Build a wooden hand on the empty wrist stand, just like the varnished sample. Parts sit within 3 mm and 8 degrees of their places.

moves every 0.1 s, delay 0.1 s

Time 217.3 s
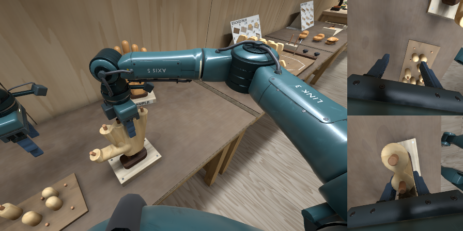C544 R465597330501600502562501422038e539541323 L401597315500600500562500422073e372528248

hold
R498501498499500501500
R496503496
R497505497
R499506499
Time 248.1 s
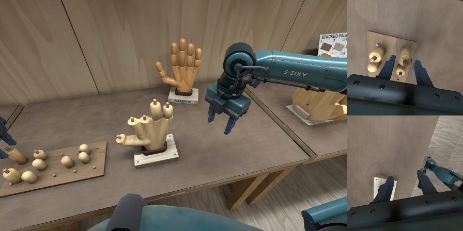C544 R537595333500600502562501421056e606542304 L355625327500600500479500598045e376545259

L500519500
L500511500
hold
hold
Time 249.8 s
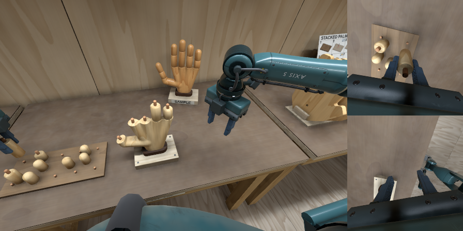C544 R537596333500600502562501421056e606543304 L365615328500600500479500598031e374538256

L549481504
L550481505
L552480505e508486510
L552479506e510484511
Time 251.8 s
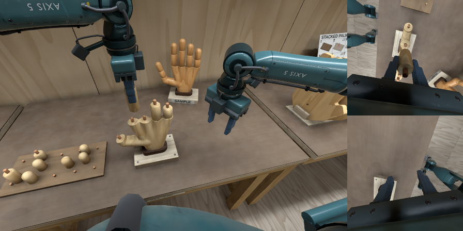C544 R537595333500600502562501421056e606543304 L475571338500600500479500598031e420511288

L506511501
L502509500
hold
hold
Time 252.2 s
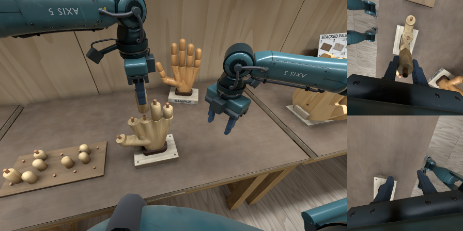C544 R537595333500600502562501421056e606543304 L478574338500600500479500598031e422513289

hold
L498505500
L498511500
L498512500
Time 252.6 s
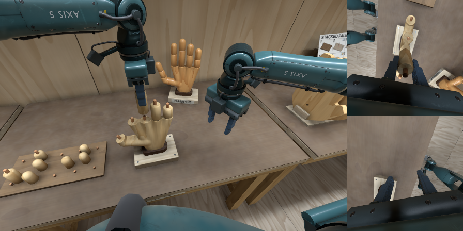C544 R537595333500600502562501421056e606543304 L478576338500600500479500598031e421514289

L499510500
L500509499
L500510499
L500511500
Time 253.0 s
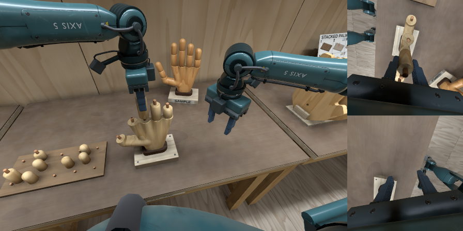C544 R537595333500600502562501421056e606543304 L477581338500600500479500598031e421516289

L500510500
L500506500
hold
hold
L500501500500500500514
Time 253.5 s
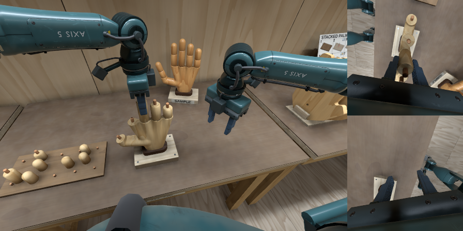C544 R537595333500600502562501421056e606543305 L477583338500600500479500598031e420517290

hold
hold
hold
hold
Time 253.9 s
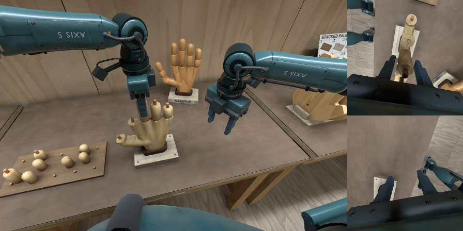C544 R537595333500600502562501421056e606543304 L478584338500600500479500598045e420517290

L500500500
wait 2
L500491500
L500481500
L497473499
L492472497
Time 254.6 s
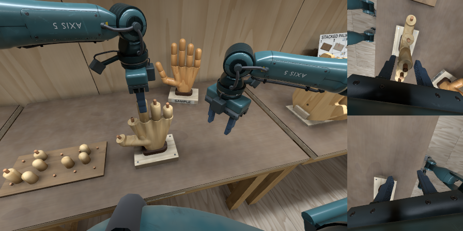C544 R537595333500600502562501421056e606543304 L477576338500600500479500598045e420514289

L481483495
L471497493
L460509490
L454517488
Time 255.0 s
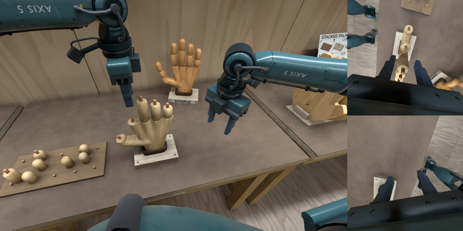C544 R537595333500600502562501421056e606543304 L465574335500600500479500598045e410512283

L452520487
L453520487
L452520488
L452520489
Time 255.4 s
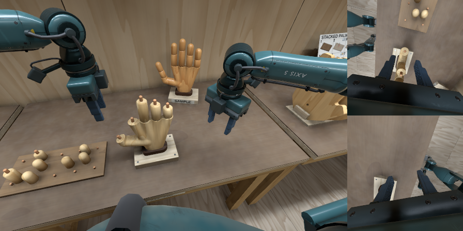C544 R537595333500600502562501421056e606543304 L443582330500600500479500598045e393517274

L452520488
L453519487
L452519487e476511473
L453520488e479510473
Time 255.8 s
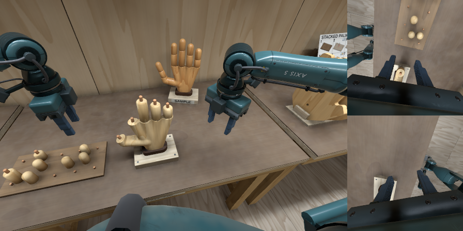C544 R537595333500600502562501421056e606543304 L422591324500600500479500598045e381523262

L453519488e481511473
L452519488
L452520488
L451521488
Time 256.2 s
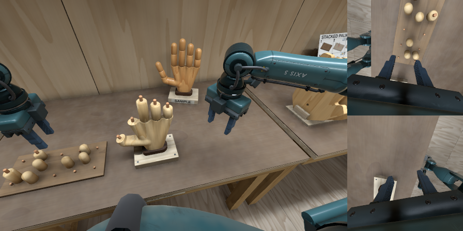C544 R537595333500600502562501421056e606543304 L401600319500600500479500598045e373529251

L452520488
L452519487
L452520487
L453520488e495508485
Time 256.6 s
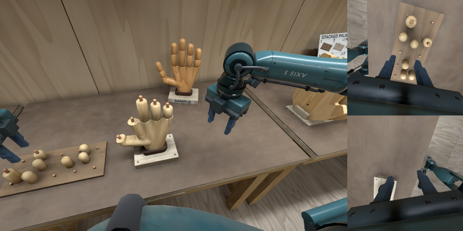C544 R537595333500600502562501421056e606543304 L379609314500600500479500598045e369534241

L459520489e497506491
L468519492
L482518495
L493516498
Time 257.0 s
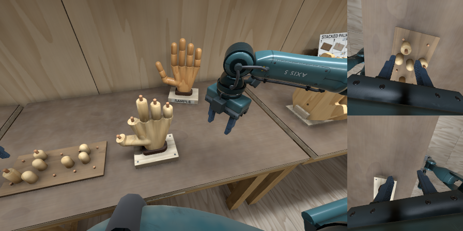C544 R537595333500600502562501421056e606543304 L365617310501600500479500598045e368537239

L498509500
hold
L500500501
hold
L500501500
L499508500
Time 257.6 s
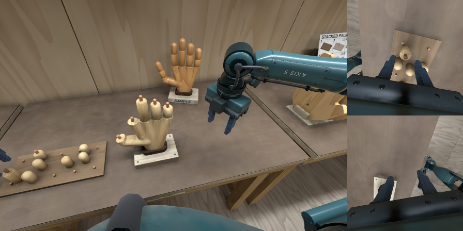C544 R537595333500600502562501421056e606543304 L365620310500600500479500598045e368538239

L498517501
L498523501
L500524500
L500522499
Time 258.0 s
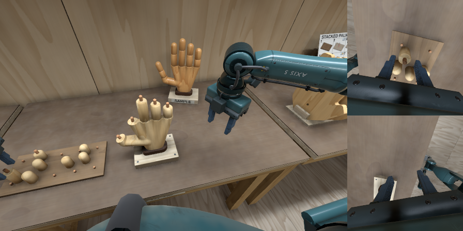C544 R537595333500600502562501421056e606543304 L364628310500600500479500598045e368541242

L500519499
L500511500
hold
hold
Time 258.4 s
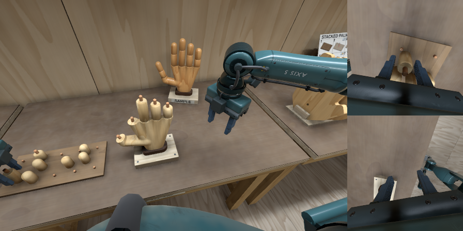C544 R537595333500600502562501421056e606543304 L364634310500600500479500598045e369543244

L500499500500500500460
L500500500500500500460
L500500500500500500460
hold
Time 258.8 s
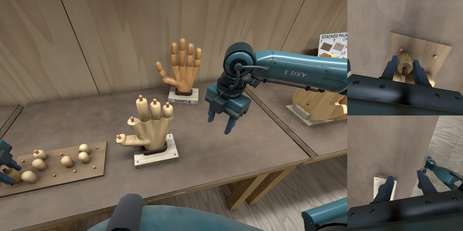C544 R537595333500600502562501421056e606543304 L364634310500600500479500598032e369543244

hold
hold
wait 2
L500491500
L501480500
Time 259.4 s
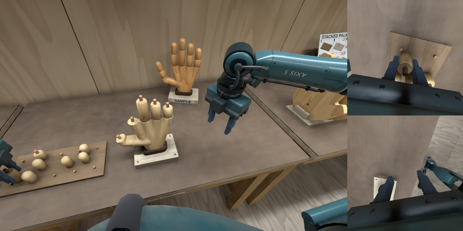C544 R537595333500600502562501421056e606543304 L364633310500600500479500598031e369543243

L506470502
L514466504e499486494
L527468507e501485500
L539474510e503487507
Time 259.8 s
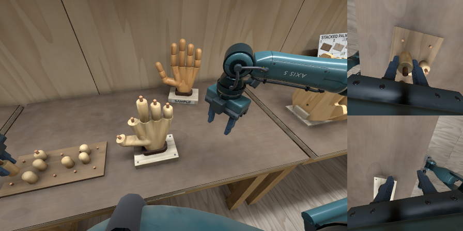C544 R537596333500600502562501421056e606543305 L371619312500600501479499598031e368537241

L546477512e505489513
L549477513
L549478512
L548478512
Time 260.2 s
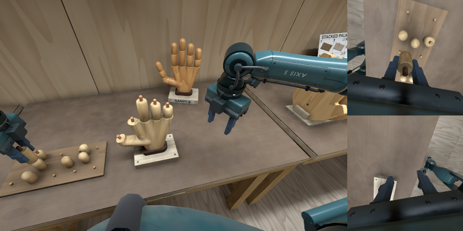C544 R537595333500600502562501421056e606543304 L392609317500600500479500598031e371532247

L548478513
L548478513
L548478513e517484526
L548478513e520483527
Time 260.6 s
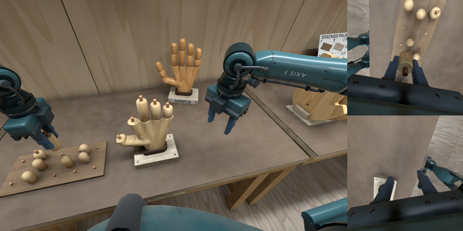C544 R537595333500600502562501421056e606543304 L413599322500600500479500598031e377526258

L549478513e522485527
L548478513
L547478513
L547479513
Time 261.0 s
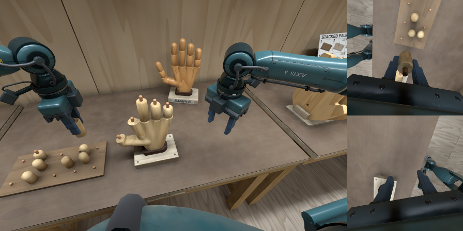C544 R537595333500600502562501421056e606543304 L435589328500600500479500598031e388520270

L547479512
L547478512
L546477512
L545478512
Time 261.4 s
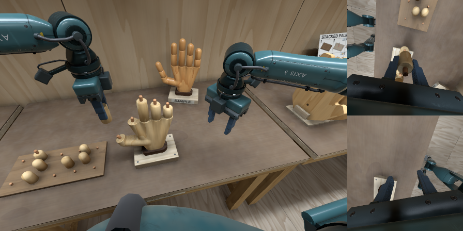C544 R537595333500600502562501421056e606543304 L456579333500600500479500598031e402515280

L537485509
L526494506
L514504504
L505511502
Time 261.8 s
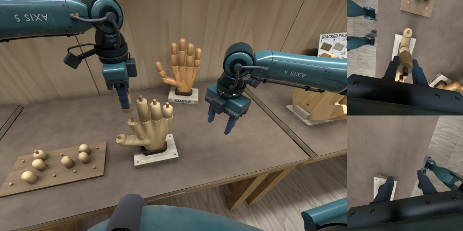C544 R537595333500600502562501421056e606543305 L468576336500600500479500598031e412514286

L501509500
hold
L500500500
hold
L500501500
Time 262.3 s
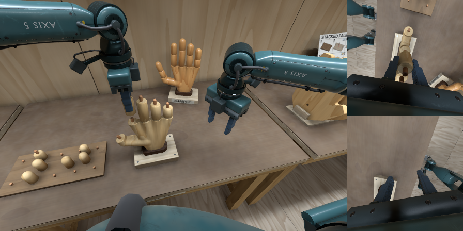C544 R537595333500600502562501421056e606543305 L468578336500600500479500598031e412515286

L499505500
L499510500
L499511500
L499510500
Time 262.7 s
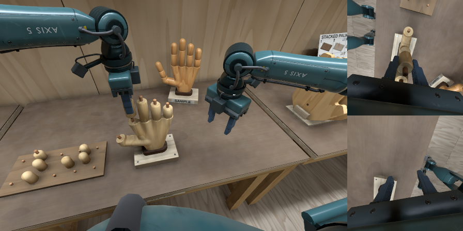C544 R537595333500600502562501421056e606543304 L468582336500600500479500598031e412517286

L500509500
L500509500
L500510500
L500510500
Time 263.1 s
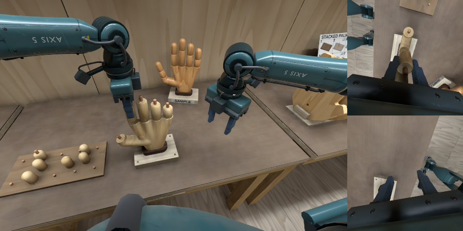C544 R537595333500600502562501421056e606543304 L468586336500600500479500598031e412518287

hold
L500501499
hold
L500501500
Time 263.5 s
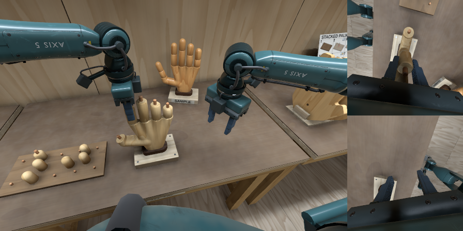C544 R537595333500600502562501421056e606543304 L468587336500600500479500598031e412519287

L500501500500500500514
hold
hold
hold
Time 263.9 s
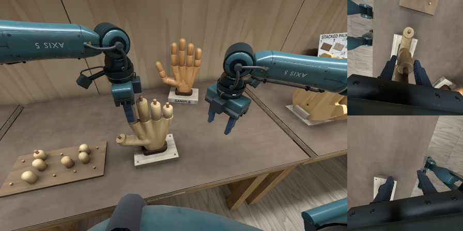C544 R537595333500600502562501421056e606543304 L468588336500600500479500598045e412519287

hold
hold
L500491500e501493498
L500482500e502489497
L498475500e500488495
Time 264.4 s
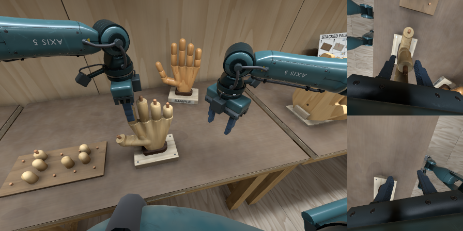C544 R537595333500600502562501421056e606543304 L468584336500600500479500598045e412517286

L494473500500501500500
L484482500500503500500
L475496499500504500500
L465510498499506500500
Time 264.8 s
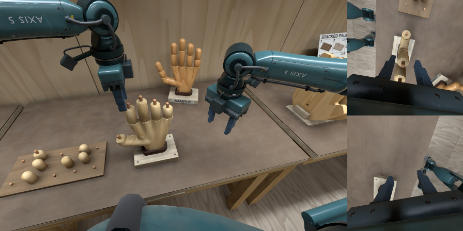C544 R537595333500600502562501421056e606543304 L461576336500600501483499598045e408514283

L457519497499508500500
L454523497500508500500
L455523497500508500500
L456522498500508500500
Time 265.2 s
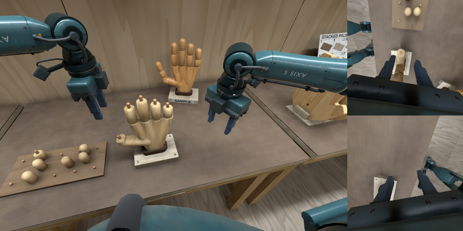C544 R537595333500600502562501421056e606543304 L442586335500600500495500600045e395520277

L455522498500508500500
L454523497500508500500
L455522497500508500500
L455522498500508501500e484510484
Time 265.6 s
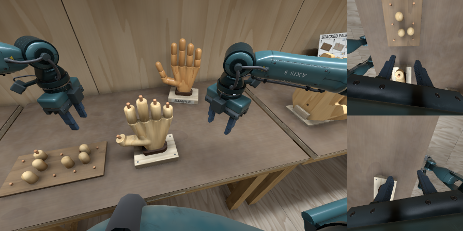C544 R537595333500600502562501421056e606543304 L422595334501600500507500600045e385527269

L455523498500508501500
L455522498500508500500
L454523497500508500500
L453523497501509500500
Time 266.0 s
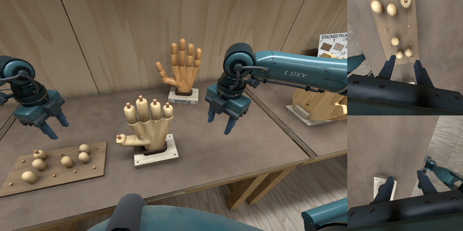C544 R537595333500600502562501421056e606543304 L401606333501600499520500598045e379532263

L454523497501509500500
L454522497500508501500
L455522498500507501500
L462522498500507500500
